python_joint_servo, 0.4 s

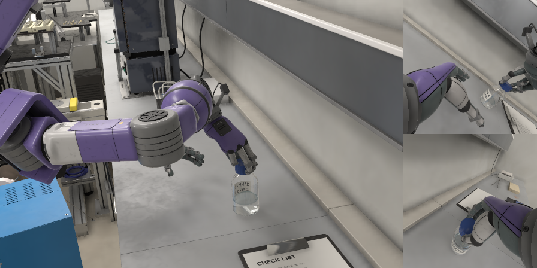R joints -34 102 57 105 60 -109 146, 430 -525 145, 28 -16 -95, -50 -87 0, 38, tips 15 21 124, 24 73 125, 6 74 125, -10 43 56. L joints 83 -2 -84 88 11 -31 128, 431 -340 99, -20 -92 -34, -98 21 0, 96, tips 15 12 123, 21 -106 124, 4 -106 125, -13 -107 122. Torso joints 453. Camera -460 -999 687, 76 51 -41, 53 -84 -6
right.servo_j([-0.591, 1.788, 0.998, 1.831, 1.055, -1.894, 2.553])
right.gripper.move(0.038)
right.move_thumb(0.015, 0.021, 0.124)
right.move_index(0.024, 0.073, 0.125)
right.move_middle(0.006, 0.074, 0.125)
right.move_ring(-0.010, 0.043, 0.056)
left.servo_j([1.447, -0.034, -1.470, 1.528, 0.201, -0.536, 2.229])
left.gripper.move(0.096)
left.move_thumb(0.015, 0.012, 0.123)
left.move_index(0.021, -0.106, 0.124)
left.move_middle(0.004, -0.106, 0.125)
left.move_ring(-0.013, -0.107, 0.122)
torso.move(0.453)

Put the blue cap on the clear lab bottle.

right.servo_j([-0.571, 1.819, 1.000, 2.027, 1.117, -1.957, 2.675])
right.gripper.move(0.023)
right.move_thumb(0.019, 0.061, 0.108)
right.move_index(0.021, 0.052, 0.119)
right.move_middle(0.006, 0.053, 0.117)
left.servo_j([1.443, -0.033, -1.469, 1.529, 0.197, -0.536, 2.229])
